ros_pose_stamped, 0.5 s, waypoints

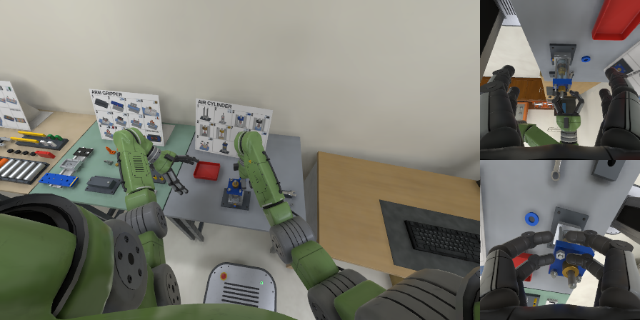R 488 40 153, 1 1 -100, -96 -27 -1, 15, tips 18 -16 131, 18 15 130, -18 16 130, -18 -16 130. L 449 281 201, 0 -65 -76, 100 0 0, 126, tips 18 74 147, 18 -74 147, -18 -74 147, -18 74 147. Base. Camera 106 12 838, 58 8 -81, 14 -99 0
right_pose: {position: {x: 0.4879, y: 0.0404, z: 0.1528}, orientation: {x: -0.798, y: 0.603, z: -0.001, w: 0.004}}
right_gripper: {position: 0.0149}
right_thumb: {thumb_x: 0.0184, thumb_y: -0.0158, thumb_z: 0.1308}
right_index: {index_x: 0.0184, index_y: 0.0151, index_z: 0.1305}
right_middle: {middle_x: -0.0184, middle_y: 0.0161, middle_z: 0.1304}
right_ring: {ring_x: -0.0184, ring_y: -0.0157, ring_z: 0.1305}
left_pose: {position: {x: 0.4491, y: 0.2808, z: 0.2015}, orientation: {x: 0.665, y: 0.663, z: -0.244, w: 0.242}}
left_gripper: {position: 0.1261}
left_thumb: {thumb_x: 0.0184, thumb_y: 0.0740, thumb_z: 0.1466}
left_index: {index_x: 0.0184, index_y: -0.0741, index_z: 0.1465}
left_middle: {middle_x: -0.0184, middle_y: -0.0741, middle_z: 0.1465}
left_ring: {ring_x: -0.0184, ring_y: 0.0741, ring_z: 0.1465}
base: {forward: 0.0000, left: 0.0000, turn_left: 0.000}

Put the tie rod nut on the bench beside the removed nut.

right_pose: {position: {x: 0.4880, y: 0.0407, z: 0.1527}, orientation: {x: -0.794, y: 0.608, z: -0.001, w: 0.002}}
right_gripper: {position: 0.0042}
right_thumb: {thumb_x: 0.0184, thumb_y: -0.0098, thumb_z: 0.1308}
right_index: {index_x: 0.0184, index_y: 0.0101, index_z: 0.1305}
right_middle: {middle_x: -0.0184, middle_y: 0.0111, middle_z: 0.1304}
right_ring: {ring_x: -0.0184, ring_y: -0.0107, ring_z: 0.1305}
left_pose: {position: {x: 0.4493, y: 0.2809, z: 0.2014}, orientation: {x: 0.665, y: 0.663, z: -0.244, w: 0.242}}
